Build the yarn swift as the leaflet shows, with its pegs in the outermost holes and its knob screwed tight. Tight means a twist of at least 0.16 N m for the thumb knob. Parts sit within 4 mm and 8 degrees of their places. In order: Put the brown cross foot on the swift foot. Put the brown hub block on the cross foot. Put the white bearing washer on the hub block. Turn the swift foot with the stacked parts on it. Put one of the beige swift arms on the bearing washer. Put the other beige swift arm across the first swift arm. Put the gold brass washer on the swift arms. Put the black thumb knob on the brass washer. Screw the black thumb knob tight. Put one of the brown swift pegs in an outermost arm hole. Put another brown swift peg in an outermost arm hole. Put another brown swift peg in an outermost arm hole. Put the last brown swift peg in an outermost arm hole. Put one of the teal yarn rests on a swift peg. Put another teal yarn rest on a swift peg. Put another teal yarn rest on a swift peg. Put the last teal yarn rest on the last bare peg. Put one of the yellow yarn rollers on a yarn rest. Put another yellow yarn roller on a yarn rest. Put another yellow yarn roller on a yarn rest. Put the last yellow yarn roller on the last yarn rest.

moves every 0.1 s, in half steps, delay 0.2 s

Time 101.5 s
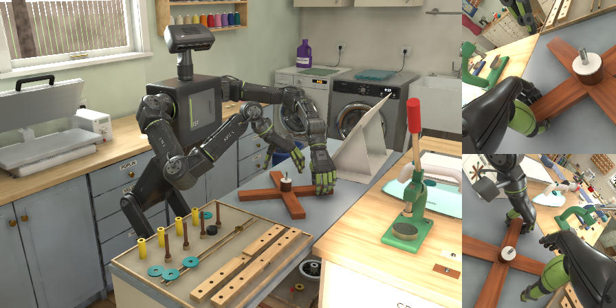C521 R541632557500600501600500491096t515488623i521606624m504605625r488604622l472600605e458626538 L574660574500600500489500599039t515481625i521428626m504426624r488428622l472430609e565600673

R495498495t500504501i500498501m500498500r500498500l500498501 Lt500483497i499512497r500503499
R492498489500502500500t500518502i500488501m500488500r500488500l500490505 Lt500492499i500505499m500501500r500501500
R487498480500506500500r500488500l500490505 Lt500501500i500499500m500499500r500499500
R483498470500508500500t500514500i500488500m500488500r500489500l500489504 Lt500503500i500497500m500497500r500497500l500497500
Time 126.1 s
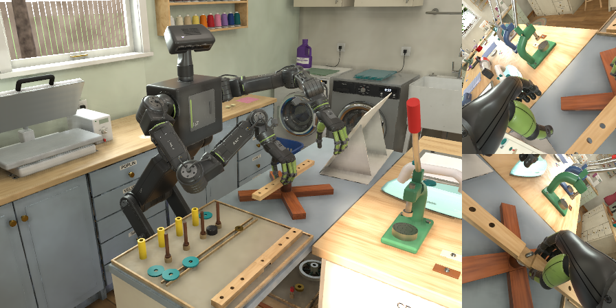C521 R542646565495600496585502447025t515527624i521568625m504567625r488566621l472565610e465633546 L585626587500600500443500582065t515493625i521414625m504414626r488413622l473411609e565579684

hold
hold
R498498500500500500500
hold
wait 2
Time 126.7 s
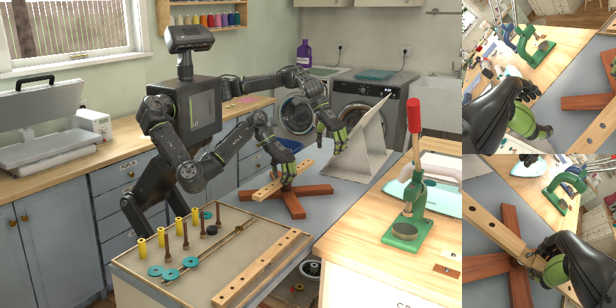C521 R542646565495600496585502447025t515527624i521568625m504567625r488566621l472565610e465634546 L585626587500600500443500582065t515493625i521414625m504414626r488413622l473411609e565579684

hold
R498498500
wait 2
Rt500536485i500481494m501487495r501496499
Rt499518495i500491498m500494498r500498500
Rt500499500i500501500m500501500r500501500
Rt500498500i499503500m500503500r500502500l500503500
Rt500496500i500505500m500504500r500504500l500505500
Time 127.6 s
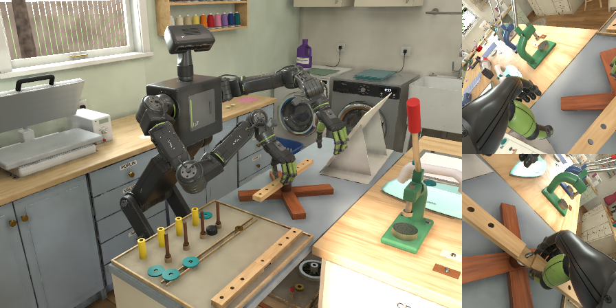C521 R542646565495600496585502447026t515526624i522568625m504567626r488566621l472565610e465634546 L585626587500600500443500582065t515493625i521414625m504414626r488413622l473411609e565579684

Rt500489499i500511500m500510499r500511500l500513500
Rt500491500i500508501m500508500r500509500l500513500
Rt500495500i500503500m500505500
hold
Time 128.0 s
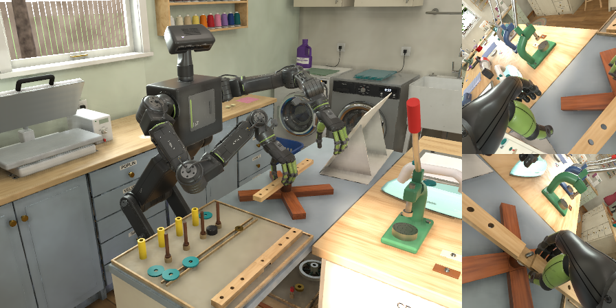C521 R542646565495600496585502447037t515521624i521574625m504573625r488572622l472571610e465634546 L585626587500600500443500582065t515493625i521414625m504414626r488413622l473411609e565579684

Ri500498500
Rl501500500
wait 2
R498492500
R496484501502502500500
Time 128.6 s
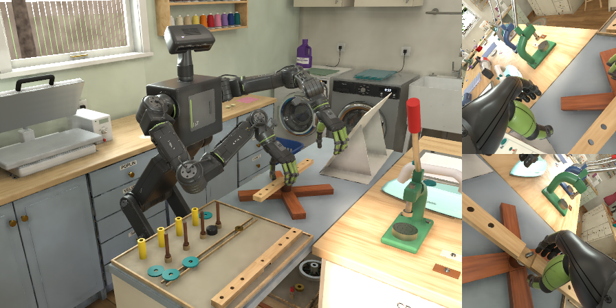C521 R542646565495600496585502447046t515516624i521577625m504578625r488578622l473580610e465634546 L585626587500600500443500582065t515493625i521414625m504414626r488413622l473411609e565579684

R496472501504502497500
R495460497503502495500
R489456481503504493500
R484460462505504493500
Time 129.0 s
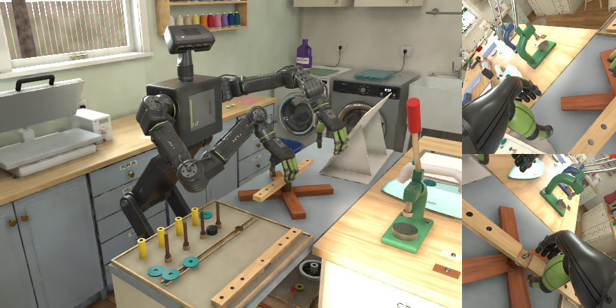C521 R541642565496600497584502446046t515516624i521577625m504578625r488578622l473580610e466632546 L585626587500600500443500582065t515493625i521414625m504414626r488413622l473411609e565579684

R481476440
R478490424
R476500421500502500500
R476502423
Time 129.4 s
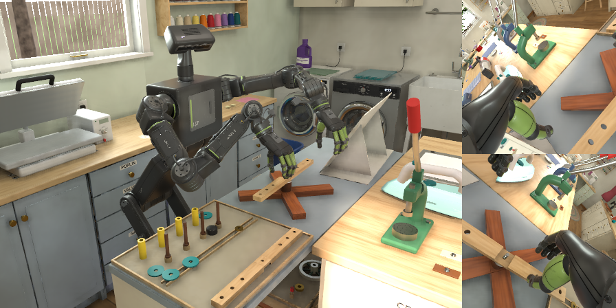C521 R539635555499600500583500444046t515516624i521577625m504578625r488578622l473580610e463630542 L585626587500600500443500582065t515493625i521414625m504414626r488413622l473411609e565579684

R476502421
R476500421
R478500420500502500500
R478500422
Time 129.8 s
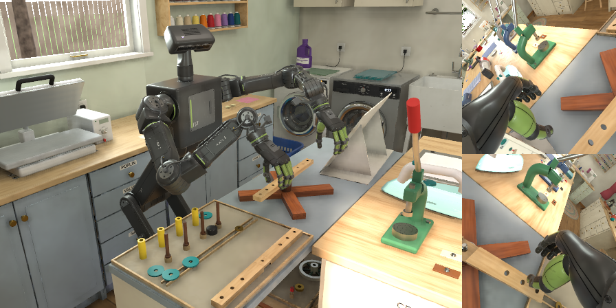C521 R533636537499600500582501443046t515516624i521577625m504578625r488578622l473580610e452629536 L585626587500600500443500582065t515493625i521414625m504414626r488413622l473411609e565579684

R476498423498502500500
R476498423
R478500422500502500500
R478500422
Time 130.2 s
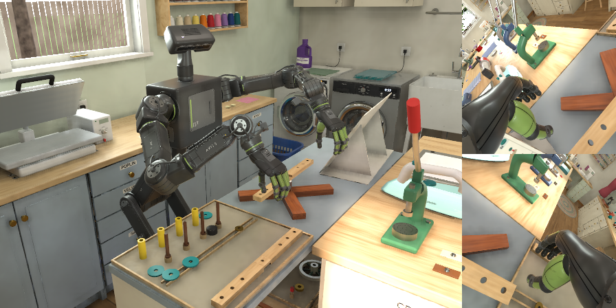C521 R529636519499600500582501442046t515516624i521577625m504578625r488578622l473580610e444627533 L585626587500600500443500582065t515493625i521414625m504414626r488413622l473411609e565579684

R476498425
R476496425498502498500e482482489
R476496423
R476498423500502500500
